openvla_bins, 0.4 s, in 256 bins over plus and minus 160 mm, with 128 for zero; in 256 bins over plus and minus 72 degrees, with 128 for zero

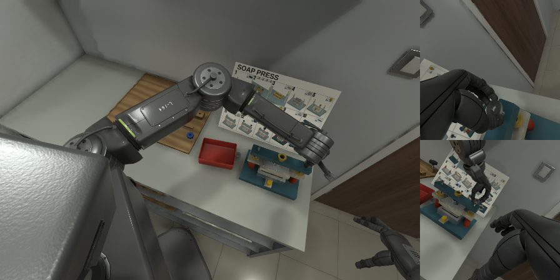R 356 242 460, -25 37 90, 32 -85 43, 81, tips 13 -10 103, 18 89 104, 3 90 105, -11 90 102, -24 88 86. L 337 77 653, -3 54 84, -84 44 -32, 21, tips 13 -22 104, 20 -54 105, 5 -56 105, -8 -36 47, -18 -35 43. Base. Camera 753, 4 -55 -83

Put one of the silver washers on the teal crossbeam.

128 128 128 128 128 128 255 128 128 128 128 128 128 128 128 128 128 128 128 128 128 128 128 130 130 128 128 128 19 128 128 128 128 128 128 128 128 128 128 128 128 128 128 128 128 128 128
